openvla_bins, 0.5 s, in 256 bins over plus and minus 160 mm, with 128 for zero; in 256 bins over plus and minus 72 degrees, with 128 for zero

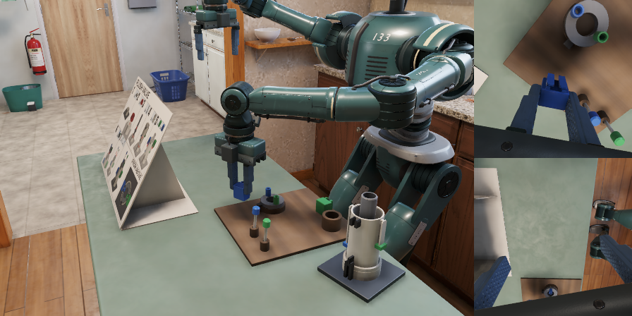R -55 -307 1225, 3 92 40, 81 -26 53, 110. L 9 64 961, 3 91 41, 77 24 -59, 31. Base. Camera 546, -3 -91 -40

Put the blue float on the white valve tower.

128 128 128 128 128 128 255 155 124 104 125 57 95 0 128 128 128
